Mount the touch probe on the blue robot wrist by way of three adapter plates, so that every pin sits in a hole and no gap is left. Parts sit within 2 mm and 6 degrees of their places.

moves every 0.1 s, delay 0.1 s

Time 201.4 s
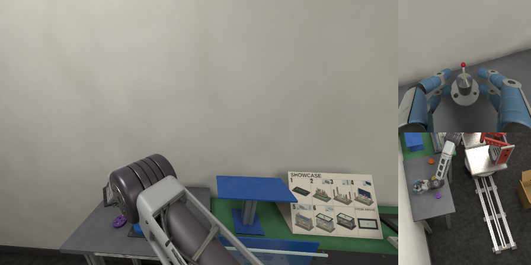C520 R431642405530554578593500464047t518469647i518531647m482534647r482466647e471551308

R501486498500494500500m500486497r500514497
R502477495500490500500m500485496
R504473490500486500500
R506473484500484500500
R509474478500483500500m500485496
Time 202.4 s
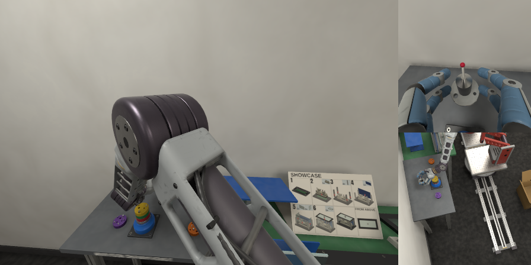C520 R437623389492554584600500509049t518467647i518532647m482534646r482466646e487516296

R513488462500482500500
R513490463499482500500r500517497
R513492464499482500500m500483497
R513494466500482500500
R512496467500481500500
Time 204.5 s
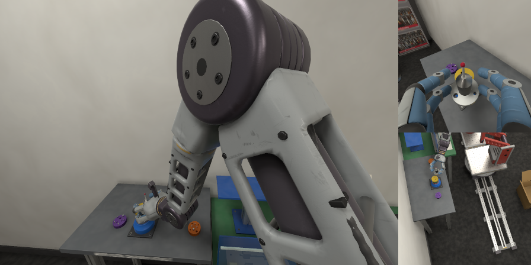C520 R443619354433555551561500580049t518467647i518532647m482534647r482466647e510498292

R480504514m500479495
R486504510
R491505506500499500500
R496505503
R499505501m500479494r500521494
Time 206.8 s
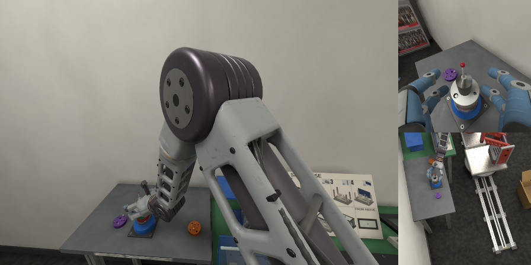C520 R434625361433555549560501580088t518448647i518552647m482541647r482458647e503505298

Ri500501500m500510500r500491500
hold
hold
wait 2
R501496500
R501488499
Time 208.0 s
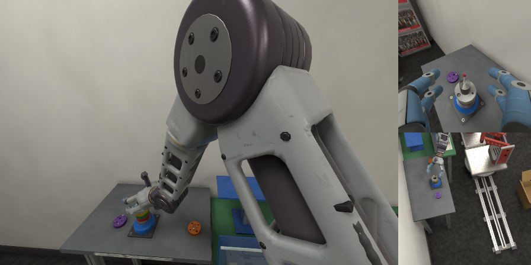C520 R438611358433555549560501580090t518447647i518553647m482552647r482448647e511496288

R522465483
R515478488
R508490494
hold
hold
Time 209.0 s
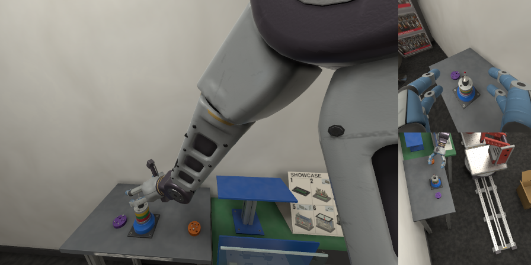C520 R447595351433555549560501580090t518447647i518553647m482552647r482448647e524486274

hold
hold
hold
hold
hold
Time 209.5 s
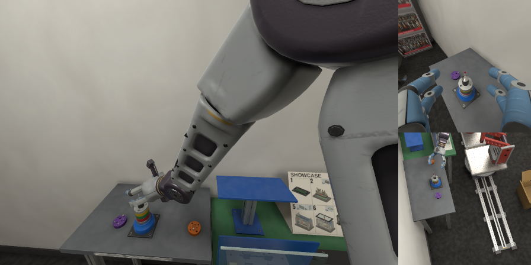C520 R447595351433555549560501580090t518447647i518553647m482552647r482448647e524486274

done
